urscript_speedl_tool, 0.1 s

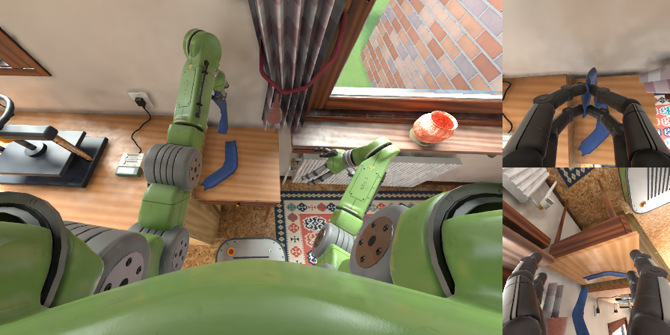R 261 675 347, -48 84 25, -48 -1 -88, 126, tips 18 -74 147, 18 74 147, -18 74 147, -18 -74 147. L -140 504 583, -7 90 43, 99 12 -11, 0, tips 18 9 145, 18 -7 143, -18 -9 145, -18 7 144. Base. Camera 1546, 0 89 45, 100 0 0

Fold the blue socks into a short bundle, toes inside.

speedl(in_tool([0.000, 0.000, 0.000, 0.00, 0.00, 0.00]), a=5) # right
rq_move(0) # right
set_thumb([0.000, 0.000, 0.000]) # right
set_index([0.000, 0.000, 0.000]) # right
set_middle([0.000, 0.000, 0.000]) # right
set_ring([0.000, 0.000, 0.000]) # right
speedl(in_tool([0.004, -0.003, 0.005, 0.04, -0.01, -0.15]), a=5) # left
rq_move(255) # left
set_thumb([0.000, 0.000, 0.000]) # left
set_index([0.000, 0.000, 0.000]) # left
set_middle([0.000, 0.000, 0.000]) # left
set_ring([0.000, 0.000, 0.000]) # left
set_base([0.000, 0.000, 0.00])
